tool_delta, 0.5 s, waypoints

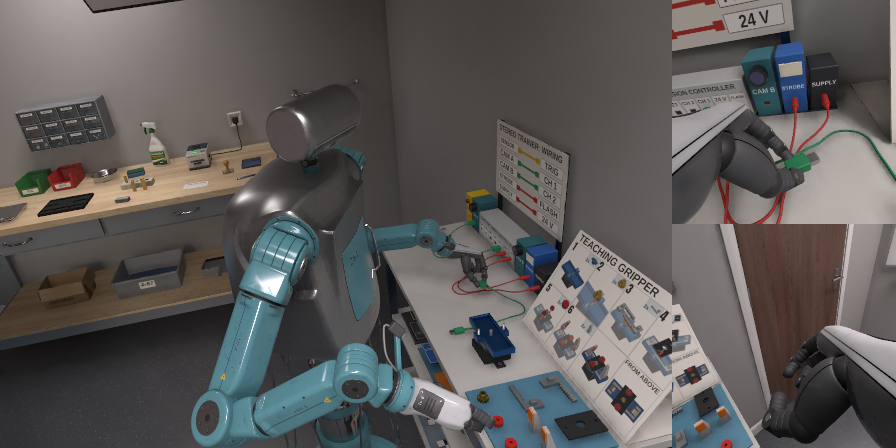R 142 671 583, 54 70 47, 66 0 -75, 12, tips 17 28 106, 18 66 108, 6 43 74. L 328 879 1236, 25 86 -44, -86 -2 -51, 4, tips 16 -33 124, 16 -59 125, 7 -45 62. Base. Camera 933, -6 45 89, 99 13 0

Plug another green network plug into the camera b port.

R500500500500500500501t500499500i500500500m500500499 L495474496523500462496t501486495i501515495m500500500 B500500500
